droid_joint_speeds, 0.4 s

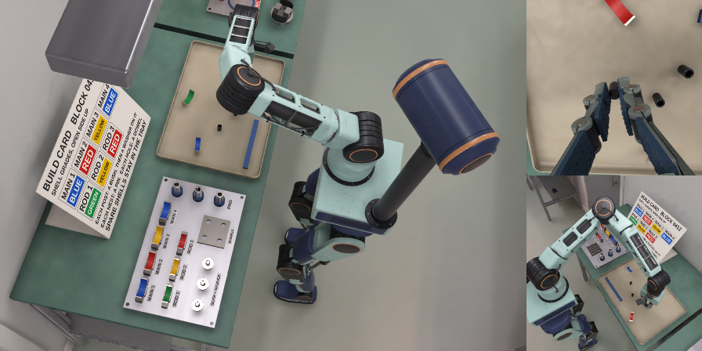R joints -13 64 -71 108 -111 -66 75, 410 -282 80, 0 0 -100, -32 95 0, 13. Torso joints 430. Base. Camera 256 789 1641, 0 -43 -90, -97 -21 10

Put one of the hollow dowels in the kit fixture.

[-0.16, -0.17, -0.19, 0.05, -0.19, -0.12, 0.10, 1.00, 0.000, 0.000, 0.000, 0.000]
